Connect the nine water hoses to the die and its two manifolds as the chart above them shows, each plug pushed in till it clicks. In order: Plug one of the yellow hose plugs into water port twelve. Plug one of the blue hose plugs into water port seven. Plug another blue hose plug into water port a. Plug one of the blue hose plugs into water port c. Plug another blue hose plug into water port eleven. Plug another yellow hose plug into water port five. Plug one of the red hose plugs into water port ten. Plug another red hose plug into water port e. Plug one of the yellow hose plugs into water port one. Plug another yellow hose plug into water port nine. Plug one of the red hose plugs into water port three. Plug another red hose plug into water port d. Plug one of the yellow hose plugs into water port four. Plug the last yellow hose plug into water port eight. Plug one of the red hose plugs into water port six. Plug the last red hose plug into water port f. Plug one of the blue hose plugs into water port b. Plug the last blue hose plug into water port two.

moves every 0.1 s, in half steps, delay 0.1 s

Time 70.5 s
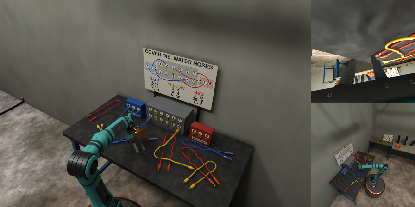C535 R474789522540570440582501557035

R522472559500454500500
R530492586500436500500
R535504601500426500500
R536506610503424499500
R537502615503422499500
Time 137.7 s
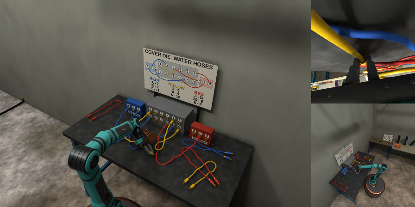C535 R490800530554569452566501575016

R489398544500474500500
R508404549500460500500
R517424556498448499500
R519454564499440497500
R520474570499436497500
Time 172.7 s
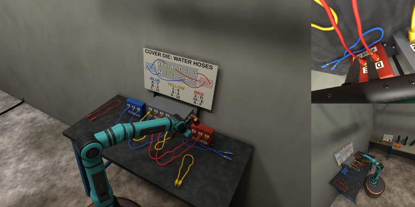C535 R558778545546584529447500585017

R477502435497574501500
R477504435497574501500
R478504434499574502500
R478504434499574502500
R475504434499576502500
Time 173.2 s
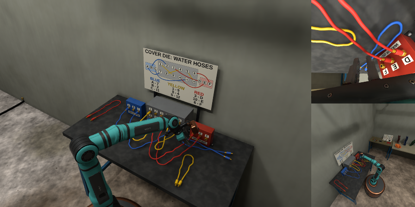C535 R553779531553585501499500600017

R475506434499576502500
R475506434499574502500
R475506434499574502500
R475506434498574503500
R475506434498574503500
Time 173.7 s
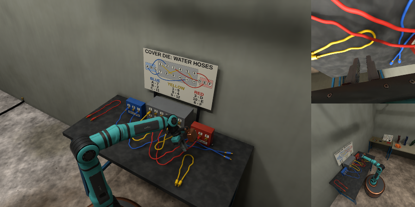C535 R548781517545585474551500586017

R477506435499574502500
R477506435499576502500
R475506434501576503500
R474506436501574503500
R473504433501574503500
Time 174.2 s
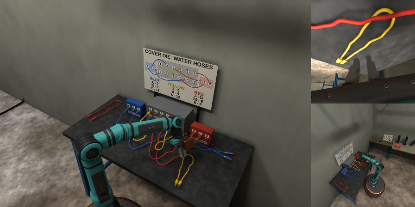C535 R543783503524586455588500547017

R474504436501574503500
R474504436501574503500
R474504436501574503500
R474508439501572503500
R477516445502564501500
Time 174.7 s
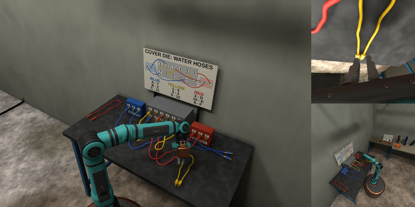C535 R537784490497587450600500495017

R481528453500554500500
R485536468499536502500
R492538483
R495528494
R497514498
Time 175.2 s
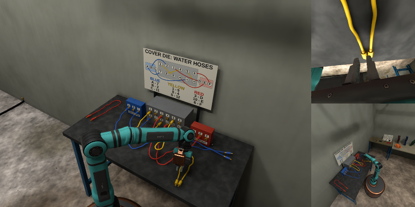C535 R534791482482587454594501465017

hold
hold
hold
R496510492
R491522484501498498500
R489534480
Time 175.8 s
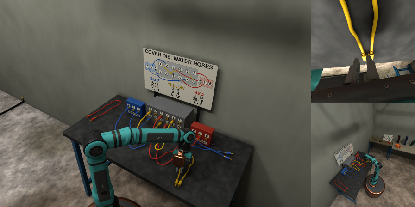C535 R533794482482587454594501465017

R490538483
R492536490500498500500
R496532495
R498526496
R497520498
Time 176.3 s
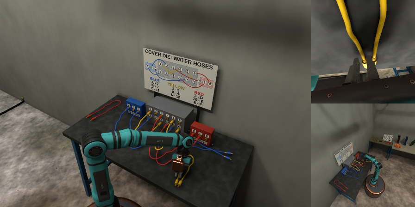C535 R532801480482587454594501466017

R497512498
hold
R498500499
R498498499500500500483
hold
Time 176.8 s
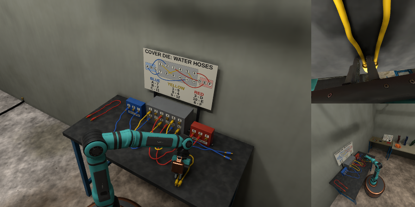C535 R532803479482587454594501466016

hold
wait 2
R494490501
R489484502500504500500
R477480509501508498500
R468482515500514500500
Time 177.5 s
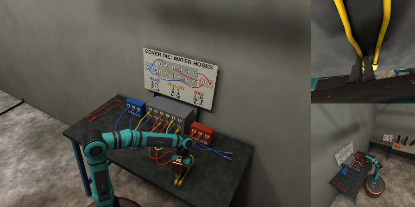C535 R532802480482587453594501466007

R461490517500516500500
R463502518500516500500
R471510514
R480514508502508501514
R491510503502504501513
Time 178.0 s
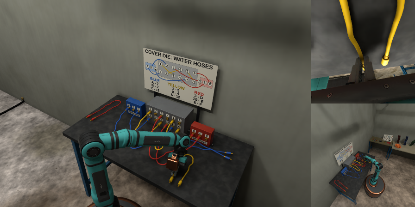C535 R525801483478587455590500457007

hold
hold
R497496498
R497480498
R497464498498500499516
